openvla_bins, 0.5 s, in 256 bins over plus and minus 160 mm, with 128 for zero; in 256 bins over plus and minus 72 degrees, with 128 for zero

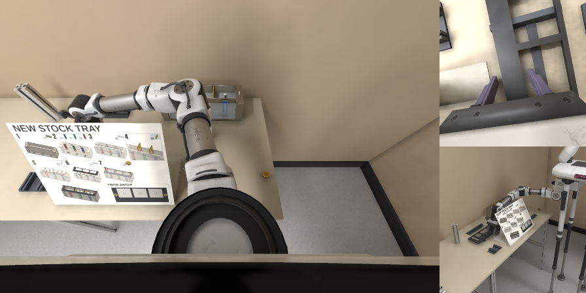R -528 -14 710, -42 49 76, 0 -84 54, 64. Base. Head 0 57. Camera 613, 0 -54 -84

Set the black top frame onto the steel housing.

128 129 129 128 128 128 32 128 128 128 128 128
